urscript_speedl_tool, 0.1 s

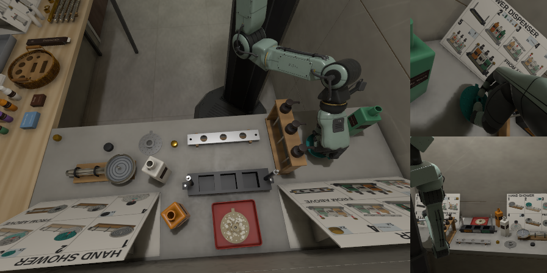R 386 624 224, 0 100 0, 17 0 -99, 6, tips 22 37 128, 24 72 131, 8 53 76, -14 51 68. Base. Camera 1468, -3 92 39, 100 3 0

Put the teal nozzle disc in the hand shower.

speedl(in_tool([-0.002, -0.002, -0.218, 0.00, 0.00, 0.00]), a=5)
rq_move(255)
set_thumb([0.000, 0.000, 0.000])
set_index([0.000, 0.000, 0.000])
set_middle([0.000, 0.000, 0.000])
set_ring([0.000, 0.000, 0.000])
set_base([0.000, 0.000, 0.00])
